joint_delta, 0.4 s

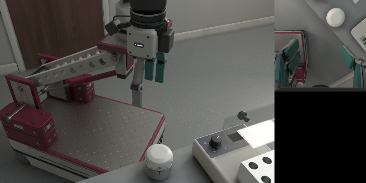R joints 53 34 -16 84 10 64 -71, 558 -510 189, -1 1 -100, 0 -100 -1, 86. Torso joints 355. Camera 725 -945 521, -32 74 -59, 92 39 -1

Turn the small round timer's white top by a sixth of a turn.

R506625517377519493520500
